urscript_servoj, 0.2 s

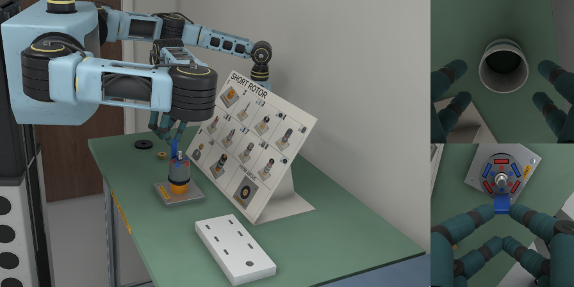R joints 87 18 -91 122 -94 91 55, 299 7 160, 1 -2 -100, -66 -75 1, 11, tips 19 -14 130, 19 14 131, -19 6 128, -19 -6 128. L joints 79 41 -89 53 -92 80 13, 592 363 79, 0 0 -100, 100 2 0, 66, tips 19 42 131, 19 -41 131, -19 -41 131, -19 41 131. Torso joints 730. Base. Camera 307 -1137 677, 9 90 -42, 100 -8 5
servoj([1.5264, 0.3073, -1.5939, 2.1228, -1.6354, 1.5813, 0.9613]) # right
rq_move(229) # right
set_thumb([0.019, -0.014, 0.130]) # right
set_index([0.019, 0.014, 0.131]) # right
set_middle([-0.019, 0.006, 0.128]) # right
set_ring([-0.019, -0.006, 0.128]) # right
servoj([1.3827, 0.7233, -1.5619, 0.9282, -1.6138, 1.3902, 0.2297]) # left
rq_move(103) # left
set_thumb([0.019, 0.042, 0.131]) # left
set_index([0.019, -0.041, 0.131]) # left
set_middle([-0.019, -0.041, 0.131]) # left
set_ring([-0.019, 0.041, 0.131]) # left
set_torso([0.730])
set_base([0.000, 0.000, 0.0000])

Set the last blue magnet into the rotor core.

servoj([1.5251, 0.3092, -1.5979, 2.1288, -1.6463, 1.5759, 0.9665]) # right
rq_move(255) # right
set_thumb([0.019, -0.002, 0.126]) # right
set_index([0.019, -0.005, 0.122]) # right
set_middle([-0.019, -0.005, 0.123]) # right
set_ring([-0.019, 0.005, 0.123]) # right
rq_move(104) # left
set_thumb([0.019, 0.041, 0.131]) # left
